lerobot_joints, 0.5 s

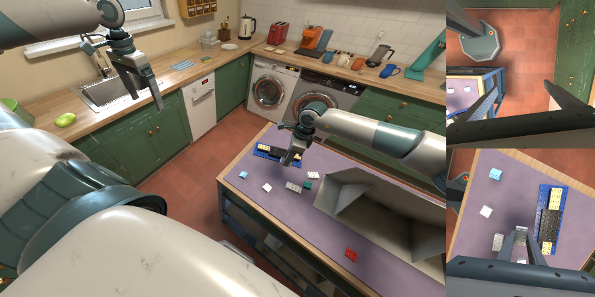R joints 83 16 -97 90 -96 82 -22, 606 -11 960, -2 0 -100, 99 12 -2, 30. L joints 13 105 -3 116 108 -92 25, 400 543 1204, 0 0 -100, 0 100 0, 128. Torso joints 809. Base. Camera 121 41 1529, 54 32 -78, 51 -86 0
{"right_j1.pos": 83.5, "right_j2.pos": 15.8, "right_j3.pos": -96.6, "right_j4.pos": 89.8, "right_j5.pos": -95.5, "right_j6.pos": 81.9, "right_j7.pos": -22.3, "right_grip.pos": 24, "left_j1.pos": 12.7, "left_j2.pos": 105.3, "left_j3.pos": -2.7, "left_j4.pos": 116.3, "left_j5.pos": 107.9, "left_j6.pos": -92.4, "left_j7.pos": 24.8, "left_grip.pos": 100, "t1.pos": 809.3, "forward.pos": 0.0, "left.pos": 0.0, "turn_left.pos": 0.0}

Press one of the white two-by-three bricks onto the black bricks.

{"right_j1.pos": 82.1, "right_j2.pos": 4.9, "right_j3.pos": -95.4, "right_j4.pos": 58.6, "right_j5.pos": -93.3, "right_j6.pos": 81.1, "right_j7.pos": -46.2, "right_grip.pos": 16, "left_j1.pos": 12.8, "left_j2.pos": 105.3, "left_j3.pos": -2.7, "left_j4.pos": 116.4, "left_j5.pos": 108.0, "left_j6.pos": -92.4, "left_j7.pos": 24.8, "left_grip.pos": 100, "t1.pos": 809.2, "forward.pos": -0.1, "left.pos": -0.1, "turn_left.pos": 0.0}
